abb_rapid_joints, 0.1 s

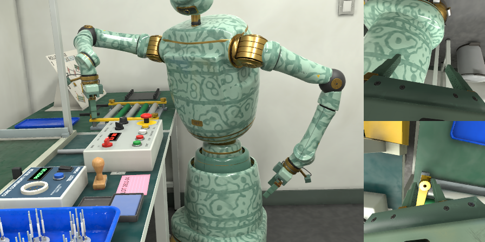R joints 130 53 -120 118 122 -87 112, 486 -249 822, 0 0 -100, -45 -89 0, 33. L joints -48 43 -19 96 141 -21 30, 28 258 485, 23 -59 -77, 93 37 -1, 110. Torso joints 167. Base. Camera 1315 1020 1165, -70 -67 -25, -68 73 -4
T_ROB_R: MoveAbsJ [129.9,53.0,-120.3,117.8,122.2,-87.1,112.1], vmax, fine, tool0;
T_ROB_R: g_MoveTo 32.6;
T_ROB_L: MoveAbsJ [-48.4,43.4,-18.8,96.0,141.1,-21.3,30.3], vmax, fine, tool0;
T_ROB_L: g_MoveTo 110.0;
Set_torso [167.4];
Set_base [0.0,0.0,0.0];

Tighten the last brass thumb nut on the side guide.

T_ROB_R: MoveAbsJ [126.0,54.1,-115.5,117.6,122.1,-90.6,85.2], vmax, fine, tool0;
Set_base [0.1,0.0,0.0];
